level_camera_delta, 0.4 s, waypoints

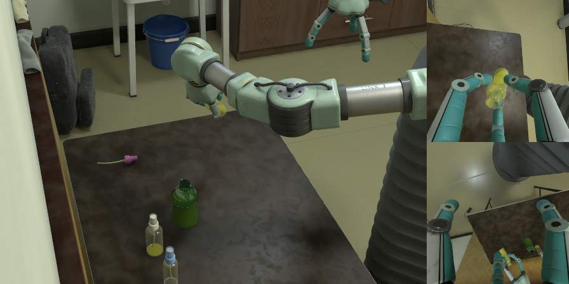R 331 796 1402, 0 100 0, -46 0 -89, 142, tips 0 -82 147, 71 41 147, -71 41 147. L 15 942 1341, 20 84 50, 62 -50 60, 28, tips 0 20 146, 18 -9 146, -22 -13 146. Camera 1146, 1 62 78, 100 -2 0

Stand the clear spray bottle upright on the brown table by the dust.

R500500500500500500500 L516531511492534522485t500490496i488506494m514508494
